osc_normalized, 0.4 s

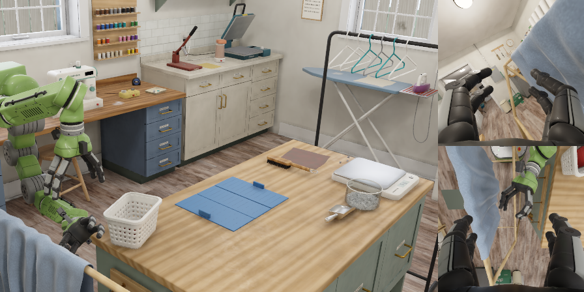R 638 16 1314, -1 0 -100, 0 100 0, 126, tips 18 -74 147, 18 74 147, -18 74 147, -18 -74 147. L 657 16 1144, 84 -48 27, -25 -77 -58, 65, tips 18 41 147, 18 -41 147, -18 -41 147, -18 41 147. Camera 1706 -711 1924, -58 73 -36, 77 64 5

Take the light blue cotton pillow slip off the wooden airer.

[0.000, 0.000, 0.000, 0.000, 0.000, 0.000, -1.00, 0.000, 0.000, 0.000, 0.000, 0.000, 0.000, 0.000, 0.000, 0.000, 0.000, 0.000, 0.000, -0.164, -0.302, 0.046, -0.024, 0.130, -0.654, -0.04, 0.000, 0.000, 0.000, 0.000, 0.000, 0.000, 0.000, 0.000, 0.000, 0.000, 0.000, 0.000]
